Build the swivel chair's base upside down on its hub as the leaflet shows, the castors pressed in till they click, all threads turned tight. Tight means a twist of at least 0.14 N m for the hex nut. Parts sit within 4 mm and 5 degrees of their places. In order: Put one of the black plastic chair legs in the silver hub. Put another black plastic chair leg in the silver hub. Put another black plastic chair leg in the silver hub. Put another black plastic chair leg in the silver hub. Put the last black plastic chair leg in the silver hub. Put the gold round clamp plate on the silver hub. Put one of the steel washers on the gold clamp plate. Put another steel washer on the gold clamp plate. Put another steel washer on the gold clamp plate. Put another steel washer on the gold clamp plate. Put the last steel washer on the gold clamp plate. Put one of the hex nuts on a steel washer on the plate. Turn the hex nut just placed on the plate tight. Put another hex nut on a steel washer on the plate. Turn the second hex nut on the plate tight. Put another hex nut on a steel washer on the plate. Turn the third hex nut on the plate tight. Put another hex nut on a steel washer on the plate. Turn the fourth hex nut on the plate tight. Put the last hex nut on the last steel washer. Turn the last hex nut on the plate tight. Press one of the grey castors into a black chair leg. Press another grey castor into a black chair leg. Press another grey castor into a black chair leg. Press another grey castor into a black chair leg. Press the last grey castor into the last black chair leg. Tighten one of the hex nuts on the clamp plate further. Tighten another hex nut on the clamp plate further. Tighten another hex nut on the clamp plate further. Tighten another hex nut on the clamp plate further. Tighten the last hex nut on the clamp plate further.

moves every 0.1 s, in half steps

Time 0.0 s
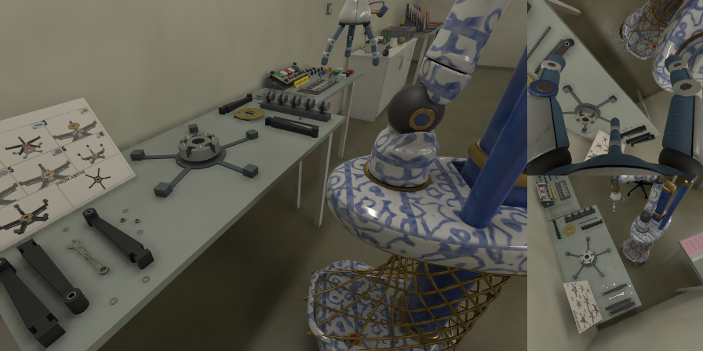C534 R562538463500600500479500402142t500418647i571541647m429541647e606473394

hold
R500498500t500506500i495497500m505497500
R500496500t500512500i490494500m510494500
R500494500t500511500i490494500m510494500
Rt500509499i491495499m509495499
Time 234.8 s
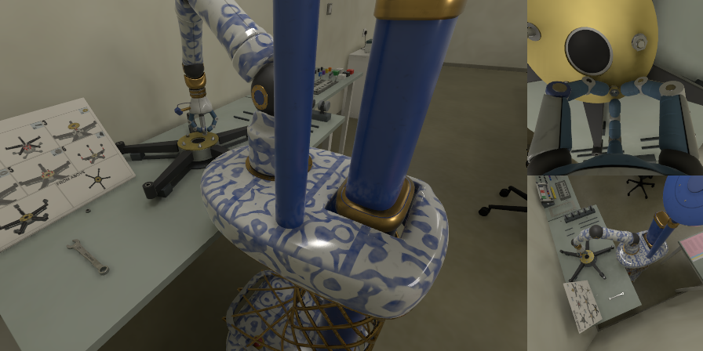C534 R436610491500600500469500595020t500482633i516509632m484509632e461490437

R500500500500388500500
R500500500499388498500
R500500500499386498500
R500500500500388500500
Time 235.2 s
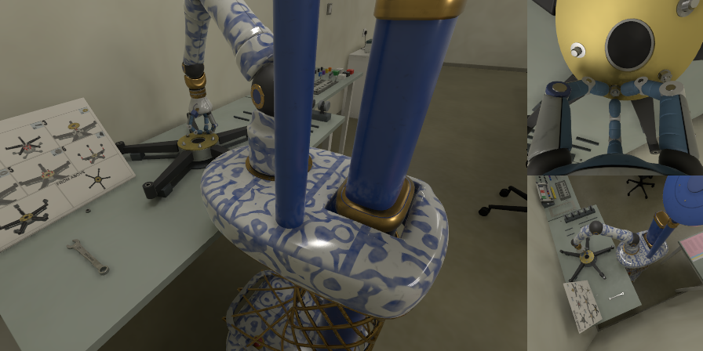C534 R436610491500600500409500542020t500482633i516509632m484509632e467490441

R500500497500388500500
R500500500499388498500
R500500500499388498500
R500500500500388500500
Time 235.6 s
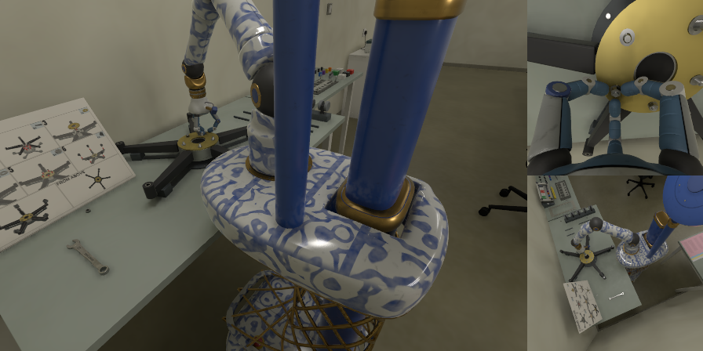C534 R436610491500600500407500462020t500482633i516509632m484509632e473490445

R500500497500386500500
R499500498499388498500
R500500500499388498500
R500500500498388501500
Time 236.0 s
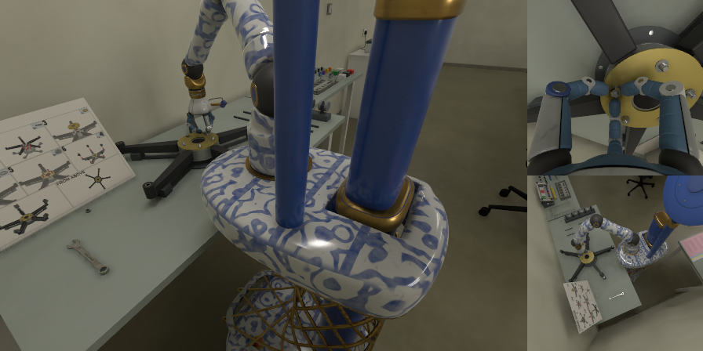C534 R436610491501600500465500407020t500482633i516509632m484509632e480492449

R502500499498386501500
R500502500500388500500
R500502500500388500500
R500500500500388500500
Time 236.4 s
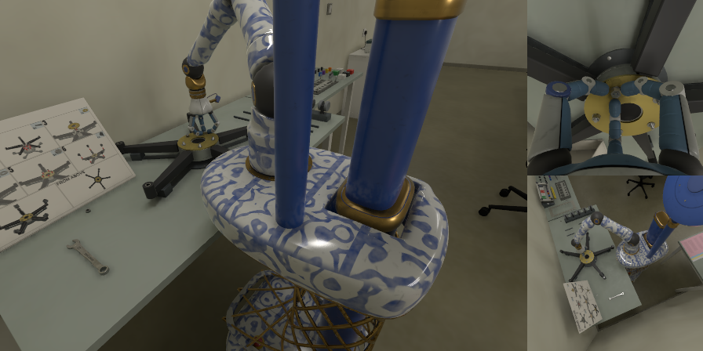C534 R436610491500600500544500410020t500482633i516509632m484509632e487494454

R502500499500394500500
R500498500500432500500
hold
hold
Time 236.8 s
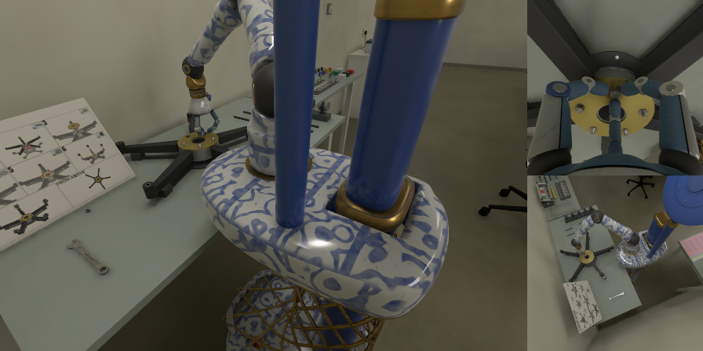C534 R436609491500600500576500435020t500482633i516509632m484509632e490497456

hold
hold
R500500500500500500500
R499502498
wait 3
Rt500505500i496498501m504498501
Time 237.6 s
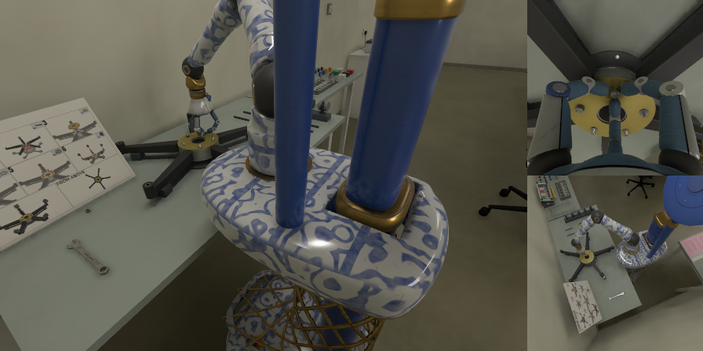C534 R436610491500600500576500435020t500482633i516509632m484509632e490497456

R503498500
Rt500505500i496498500m504498500
Rt500504500i495498500m505497500
Rt500499500i495497500m503499500
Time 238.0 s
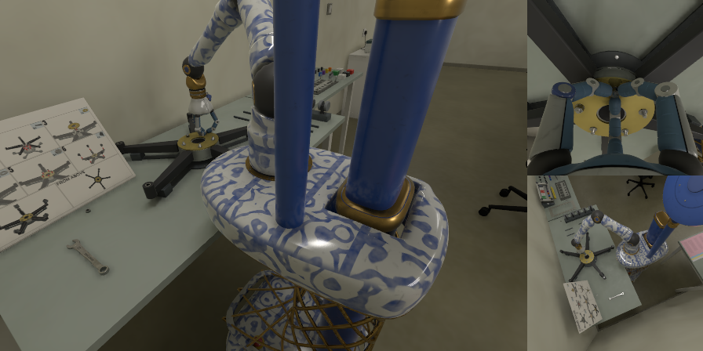C534 R437610491500600500576500435011t500486633i511506634m488507634e490496456

Rt500504497i494497496m506497496
Rt500514489i482490483m518490483
Rt500519485i478488476m523487476
R499500498500524500500t500517487i479488479m522487478
R500498500500566500500
